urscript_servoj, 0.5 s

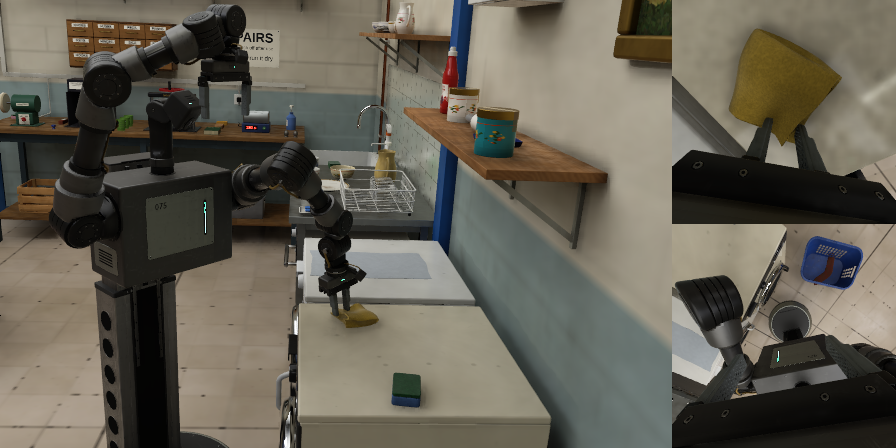R joints 161 0 -117 62 41 115 -80, 316 8 612, 0 0 -100, 0 -100 0, 110. L joints 117 -20 141 129 34 -5 -14, 413 354 23, 3 16 -99, -14 -98 -17, 32. Torso joints 696. Camera 1528 -956 806, -63 72 -29, 74 67 4
servoj([2.8181, -0.0063, -2.0439, 1.0763, 0.7210, 2.0079, -1.3934]) # right
rq_move(0) # right
servoj([2.0470, -0.3500, 2.4613, 2.2501, 0.5909, -0.0833, -0.2430]) # left
rq_move(181) # left
set_torso([0.696])

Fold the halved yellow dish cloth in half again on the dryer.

servoj([2.8166, -0.0098, -2.0432, 1.0718, 0.7191, 2.0093, -1.3945]) # right
servoj([2.0710, -0.3307, 2.5355, 2.2524, 0.5034, -0.0897, -0.2218]) # left
rq_move(184) # left
